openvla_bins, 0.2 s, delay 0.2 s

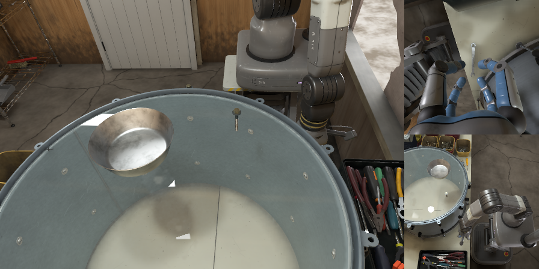R 266 60 757, 8 68 73, -89 38 -26, 35, tips 0 -24 123, 24 0 123, 0 24 123, -24 0 123. Camera 751, -8 -69 -72

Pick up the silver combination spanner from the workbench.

127 146 145 128 129 128 72 128 128 128 128 128 128 128 128 128 128 128 128
